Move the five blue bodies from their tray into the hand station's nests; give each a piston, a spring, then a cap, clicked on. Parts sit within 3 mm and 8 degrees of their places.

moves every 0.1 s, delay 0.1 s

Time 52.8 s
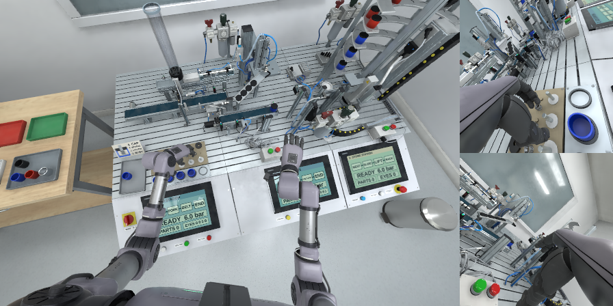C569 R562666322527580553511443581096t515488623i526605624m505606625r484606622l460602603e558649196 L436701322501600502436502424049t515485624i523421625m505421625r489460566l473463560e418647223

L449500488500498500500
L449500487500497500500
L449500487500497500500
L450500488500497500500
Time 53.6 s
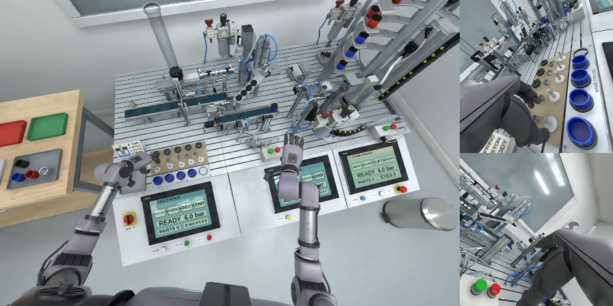C569 R562666322527580553511443581096t515488623i526605624m505606625r484606622l460602603e558649196 L394701312501600502441502419049t515485624i523421625m505421625r489460566l473463560e383629216

L449500487500497500500
L451501488500498500500
L455501489500498500500
L463502491500498500500
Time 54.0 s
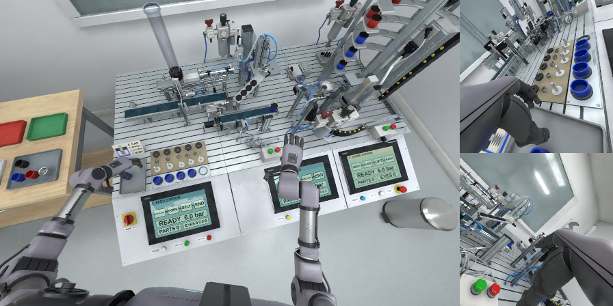C569 R562666322527580553511443581096t515488623i526605624m505606625r484606622l460602603e558649196 L369701306501600502445503417049t515485624i523421625m505421625r489460566l473463560e370615217

L471504493
L480505495499499500500
L489505497
L496505498
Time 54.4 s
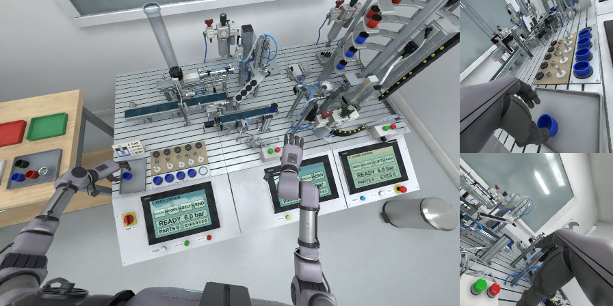C569 R562666322527580553511443581096t515488623i526605624m505606625r484606622l460602603e558649196 L358703303501600502446502416049t515485624i523421625m505421625r489460566l473463560e369613219

L498503500
hold
hold
hold
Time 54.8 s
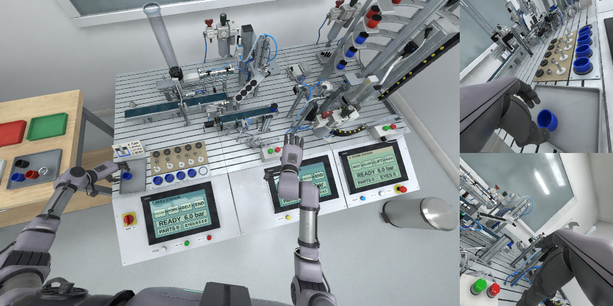C569 R562666322527580553511443581096t515488623i526605624m505606625r484606622l460602603e557649196 L357704303501600502446502416049t515485624i523421625m505421625r489460566l473463560e369614220

hold
hold
L500506500
L501512500501499500500
L502513500
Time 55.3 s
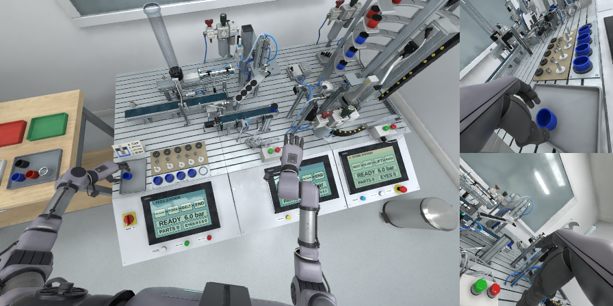C569 R562666322527580553511443581096t515488623i526605624m505606625r484606622l460602603e557649196 L358706303501600502447503415049t515485624i523421625m505421625r489460566l473463560e371616221

L500511500500500500500t500498500i500502500m500501500
L499508500t500494500i500505500m500505500
L500504500m500508500
Lt500496500i500505500m500504500
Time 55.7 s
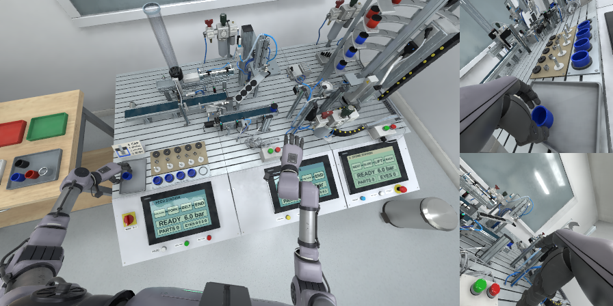C569 R562666322527580553511443581096t515488623i526605624m505606625r484606622l460602603e557649196 L358710303501600502447503415040t515481624i523425625m505425625r489460566l473463560e373619222

L500501500t500496500i500504500m500504500
Li500504500m500503500
Lt500499500i500501500m500501500
Lt500492498i500503499m500502499r500500499l500500499
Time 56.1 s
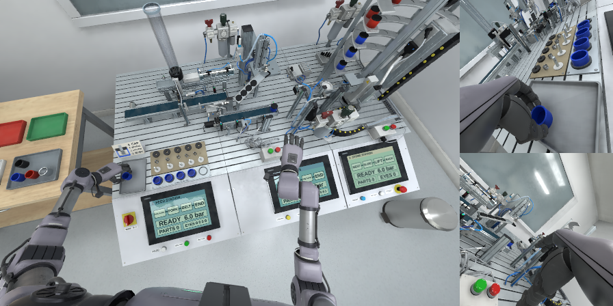C569 R562666322527580553511443581096t515488623i526605624m505606625r484606622l460602603e557649196 L358710303501600502447503415036t515479625i523428625m505428625r489460566l473463560e373619222

L500500500t501485497i500506499m500505499r500500497l500500497
L500499500t501484496i499508498m500507498
L500492500t501484496i499509498m500509497r500500497l500500497
L501484500i499510498r500500497
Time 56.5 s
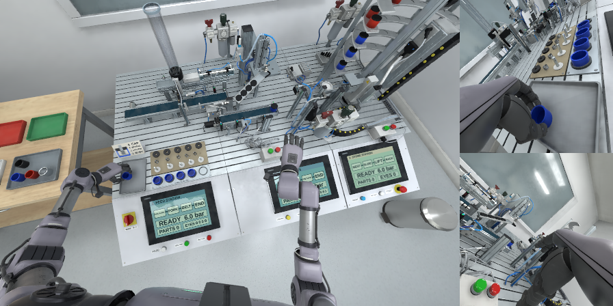C569 R562666322527580553511443581096t515488623i526605624m505606625r484606622l460602603e558649196 L358709303501600502447503415033t515477624i523429625m505429625r489460563l473463556e372618222

L508477500l500500498
L519475502m500508498r500500497l500500498
L535480503500501500500
L549488504500502499500t502484496r500499497l500499498
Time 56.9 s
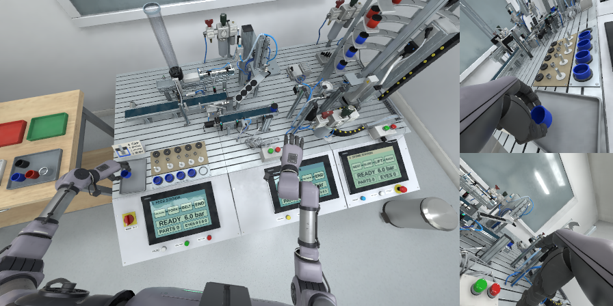C569 R562666322527580553511443581096t515488623i526605624m505606625r484606622l460602603e558649196 L363700304501600502447502415033t515477624i523429625m505429625r489460559l473463554e368612217

L555495504
L556499504500501500500
L556500504500501500500r500499499l500499499
L554500504500502499500
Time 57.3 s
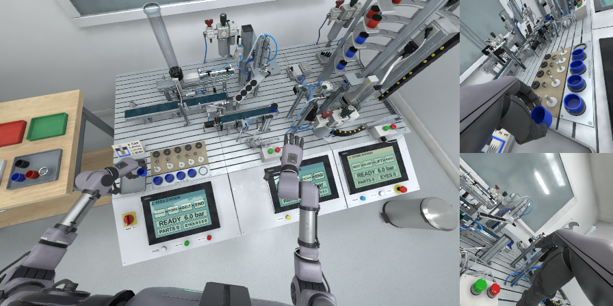C569 R562666322527580553511443581096t515488623i526605624m505606625r484606622l460602603e557649196 L390698305501600502445502417033t515477624i523429625m505429625r488459557l473461552e375621210

L555500505
L553500505501501500500t503484497r500499499l500499499
L554500505501502500500
L555500504500502500500
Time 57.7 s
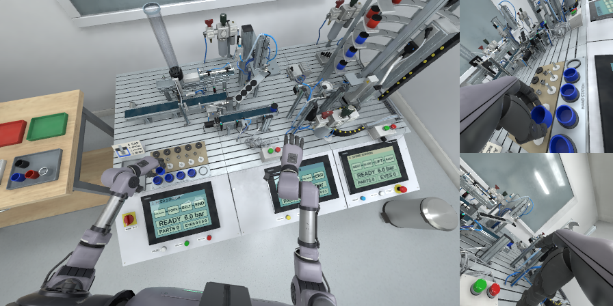C569 R562666322527580553511443581096t515488623i526605624m505606625r484606622l460602603e557649196 L413698307502600503443503418033t516477624i523429625m505429625r488457556l472460551e393636208

L555500504
L554500505500501500500
L554500505500502500500
L553500504
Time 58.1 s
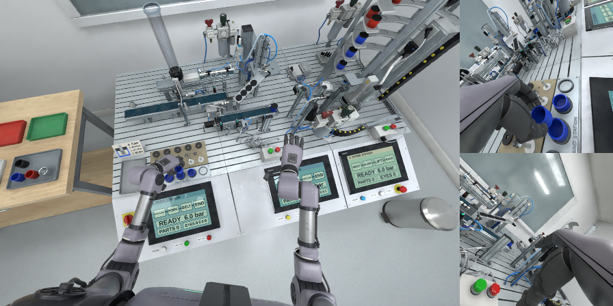C569 R562666322527580553511443581096t515488623i526605624m505606625r484606622l460602603e557649196 L437698309502600503441503419033t516477624i523429625m505430625r488457556l472460551e420647209

L550500504500501500500
L543502503
L533503503500501500500
L525503502
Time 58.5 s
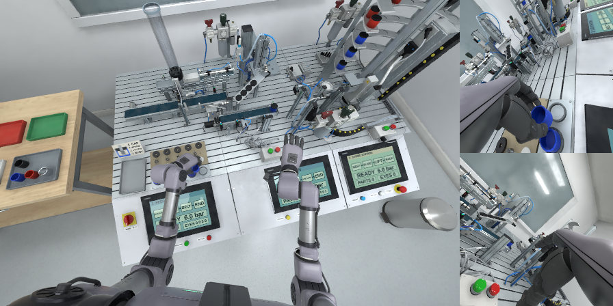C569 R562666322527580553511443581096t515488623i526605624m505606625r484606622l460602603e557649196 L456699310502600503440503420033t516477624i523429625m505430625r488457556l472460551e443650211

L515504501
L508504500
L503502500
hold
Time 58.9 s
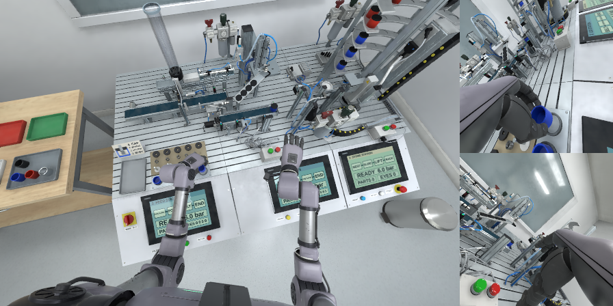C569 R562666322527580553511443581096t515488623i526605624m505606625r484606622l460602603e557649196 L461700311502600502440503420033t516477624i523429625m505430625r488457556l472460551e448649212

L500501500
Lt501483496
L500500500
hold
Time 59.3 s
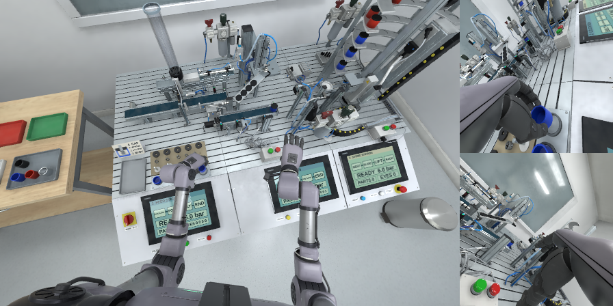C569 R562666322527580553511443581096t515488623i526605624m505606625r484606622l460602603e557649196 L461700311502600503440503420033t515477624i523429625m505429625r488457556l472460551e448649212

hold
L500510500
L500519499
L500518498
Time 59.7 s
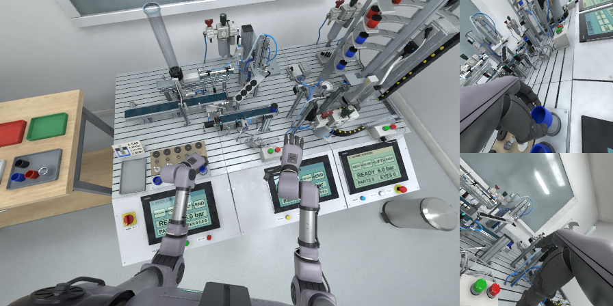C569 R562666322527580553511443581096t515488623i526605624m505606625r484606622l460602603e557649196 L461704311502600502440503420033t515477624i523429625m505429625r488457556l472460551e448649212

L500512499
L500508500
L500506501
L499505501
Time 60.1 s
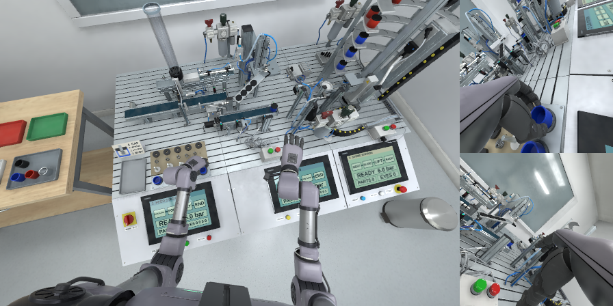C569 R562666322527580553511443581096t515488623i526605624m505606625r484606622l460602603e557649196 L461708310502600502440503420033t515477624i523429625m505429625r488457556l472460551e447649212

L499504501
L500503500
L502501499t501488497i500506499m500506498
L501500499t500496500i500502500m500502500
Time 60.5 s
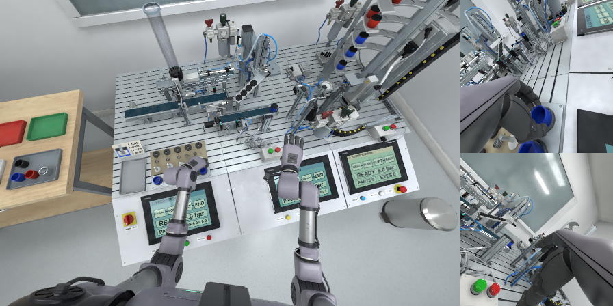C569 R562666322527580553511443581096t515488623i526605624m505606625r484606622l460602603e557649196 L461710311502600503440503420033t515477624i523429625m505429625r488457556l472460551e447649212

Lt500501500i500499500m500499500
hold
Li500499500m500499500
Lt500501500i500499500m500499500
Lt500503500i500497500m500497500
Lt500506500i500495500m500495500r500501503l500501502
